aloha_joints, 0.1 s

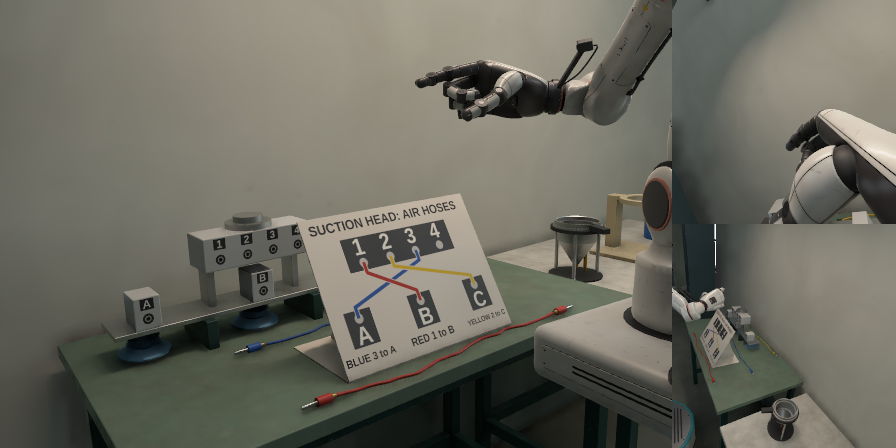R joints 29 -10 137 69 100 -96, 489 93 479, 12 97 -22, 91 -2 41, 89, tips 22 -10 176, 21 138 178, 8 62 106, -14 57 94, -30 56 85. Torso joints 538. Base. Camera -403 825 490, 86 -47 -21, -48 -87 -4
[0.506, -0.182, 2.397, 1.203, 1.752, -1.678, 0.65, 0.022, -0.010, 0.176, 0.021, 0.138, 0.178, 0.008, 0.062, 0.106, -0.014, 0.057, 0.094, -0.030, 0.056, 0.085, 0.538, 0.000, 0.000, 0.000]

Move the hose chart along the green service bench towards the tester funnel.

[0.461, -0.159, 2.303, 1.133, 1.640, -1.534, 0.54, 0.022, 0.003, 0.176, 0.021, 0.127, 0.178, 0.009, 0.062, 0.105, -0.014, 0.057, 0.094, -0.030, 0.056, 0.085, 0.538, 0.000, 0.000, 0.000]
